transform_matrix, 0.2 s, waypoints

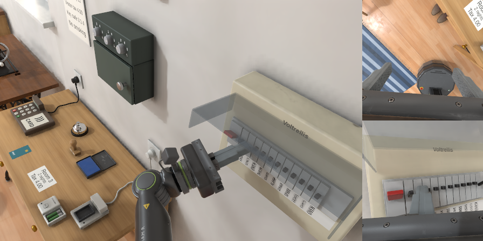R 468 -719 1379, 37 -87 34, -92 -39 -1, 0. L 642 233 1094, 0 0 -100, 0 -100 0, 110. Camera 32 -595 1801, 77 2 -64, 7 -100 6
right matrix: -0.138 -0.920 0.368 0.468 0.308 -0.393 -0.867 -0.719 0.941 -0.006 0.337 1.379; gripper: 0.000
left matrix: 1.000 0.000 -0.001 0.642 0.000 -1.000 0.002 0.233 -0.001 -0.002 -1.000 1.094; gripper: 0.110

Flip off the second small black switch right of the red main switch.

right matrix: -0.138 -0.920 0.368 0.462 0.308 -0.393 -0.866 -0.707 0.941 -0.006 0.337 1.377
left matrix: 1.000 0.000 -0.002 0.642 0.000 -1.000 0.003 0.233 -0.002 -0.003 -1.000 1.094
